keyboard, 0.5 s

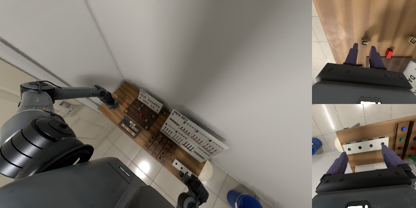R 207 832 -212, 0 100 0, -80 0 60, 94. L -371 911 322, 0 100 0, 74 0 67, 34. Base. Head 37 69. Camera 970, 0 93 36, 100 0 0

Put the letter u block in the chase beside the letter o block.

L> a8 f5 w10
